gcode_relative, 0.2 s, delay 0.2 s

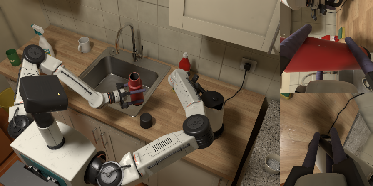R 789 -323 138, 47 -36 -81, 83 -12 54, 35. L 618 -44 199, 75 -65 -11, -30 -19 -94, 103. Camera -250 -617 1328, 56 38 -74, 50 -86 -6

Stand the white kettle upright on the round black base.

T1 G91 G1 X0.9 Y0.5 Z0.7 A-0.1 B0.5 C0.1 S26.0
T2 G91 G1 X12.1 Y32.9 Z-11.0 A1.0 B-1.7 C-0.1 S93.4
